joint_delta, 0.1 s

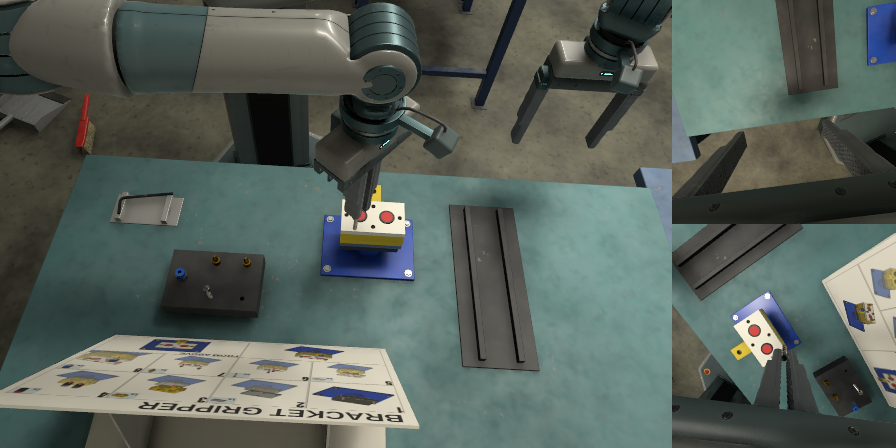R joints 102 13 -95 89 -78 89 -135, 608 10 189, -1 -1 -100, 49 -87 0, 8. L joints 94 61 -85 110 -86 97 29, 555 367 165, 0 0 -100, -34 -94 0, 112. Torso joints 708. Base. Camera 946 -146 756, -48 18 -86, 29 95 3

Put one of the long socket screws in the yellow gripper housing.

R492467504481494494488492 L500499500500500500501500 B500500500
